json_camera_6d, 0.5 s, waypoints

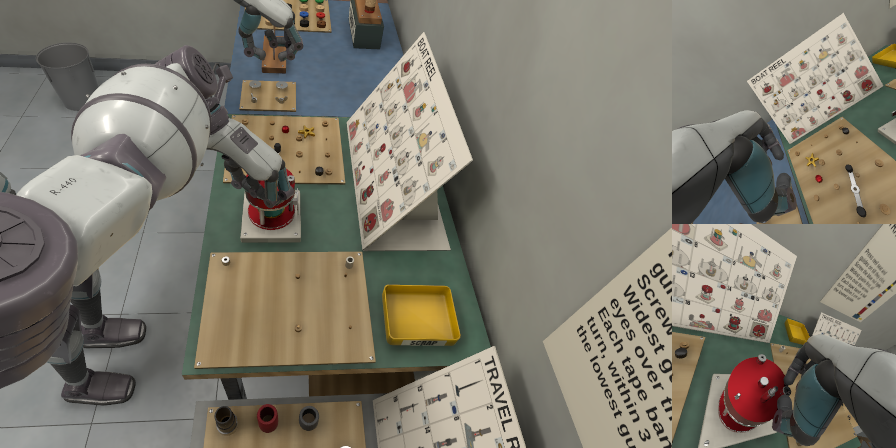R -146 -51 822, -8 62 78, 88 42 -24, 8, tips 24 38 133, 26 78 135, 9 54 93. L -146 -377 976, -8 62 78, -99 0 -11, 13, tips 24 -35 134, 26 -81 135, 9 -54 93. Base. Camera 728, 8 -62 -78
{"right": {"position": [-0.146, -0.051, 0.822], "rotation": [0.472, -0.667, 0.577, 0.878, 0.415, -0.238], "gripper": 0.008, "thumb": [0.024, 0.038, 0.133], "index": [0.026, 0.078, 0.135], "middle": [0.009, 0.054, 0.093]}, "left": {"position": [-0.146, -0.377, 0.976], "rotation": [0.069, 0.782, -0.620, -0.994, 0.002, -0.108], "gripper": 0.013, "thumb": [0.024, -0.035, 0.134], "index": [0.026, -0.081, 0.135], "middle": [0.009, -0.054, 0.093]}, "base": [0.000, 0.000, 0.000]}

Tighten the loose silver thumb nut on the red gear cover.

{"right": {"position": [-0.144, -0.051, 0.822], "rotation": [-0.111, -0.783, 0.612, 0.991, -0.039, 0.130], "gripper": 0.009, "thumb": [0.024, 0.038, 0.133], "index": [0.026, 0.079, 0.136], "middle": [0.009, 0.054, 0.092]}, "left": {"position": [-0.146, -0.377, 0.976], "rotation": [0.060, 0.780, -0.623, -0.995, -0.005, -0.102], "gripper": 0.013, "thumb": [0.024, -0.034, 0.133], "index": [0.026, -0.082, 0.135], "middle": [0.009, -0.054, 0.092]}, "base": [0.000, 0.000, 0.000]}
